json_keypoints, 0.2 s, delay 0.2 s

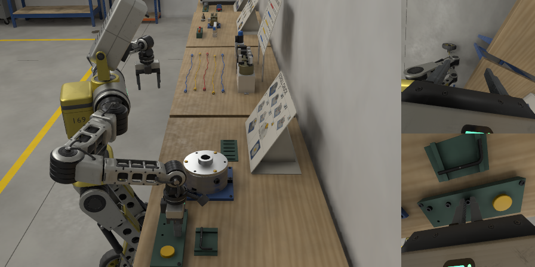R 195 -517 44, 0 0 -100, -29 -96 0, 11. L 234 358 165, 0 0 -100, 100 -7 0, 80. Base. Camera 51 -1472 912, 20 85 -48, 97 -24 -2
{"right": {"points": [194.7, -517.3, 164.0, 199.1, -502.2, 44.0, 190.1, -532.1, 43.9]}, "left": {"points": [233.8, 358.1, 284.7, 283.7, 355.0, 164.7, 183.9, 361.6, 164.7]}, "base": [0.0, 0.0, 0.000]}

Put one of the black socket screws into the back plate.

{"right": {"points": [200.0, -505.6, 200.3, 202.8, -495.9, 80.3, 197.1, -515.0, 80.2]}, "base": [0.1, 0.0, 0.000]}
